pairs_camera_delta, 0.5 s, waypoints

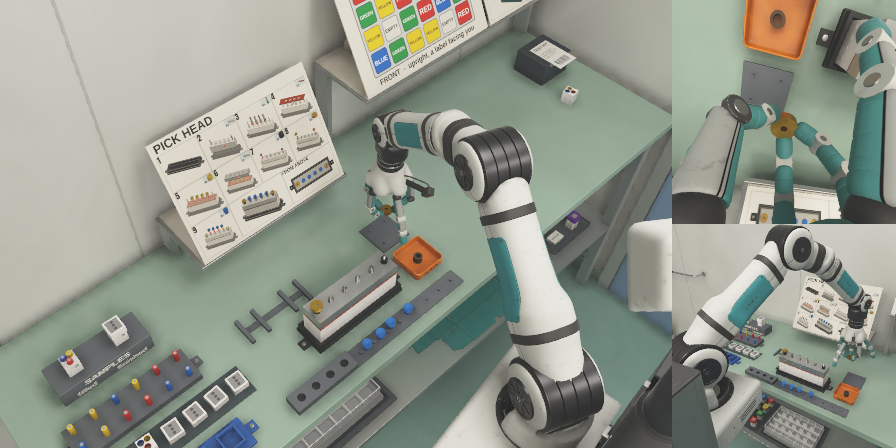R 117 -36 1656, 0 63 78, -100 2 -2, 21, tips 0 -18 145, 94 -31 143, 11 15 145, -11 16 146, -94 -30 143. Camera 1409, 0 -63 -78

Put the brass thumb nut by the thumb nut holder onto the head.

position x=-6 y=+53 z=-68 rotation rx=-0.1 ry=-36.6 rz=-45.1 grip=-15 thumb thumb_x=+0 thumb_y=+12 thumb_z=-7 index index_x=-2 index_y=+1 index_z=+1 middle middle_x=-6 middle_y=-8 middle_z=-5 ring ring_x=+7 ring_y=-10 ring_z=-6 little little_x=+2 little_y=+0 little_z=+1
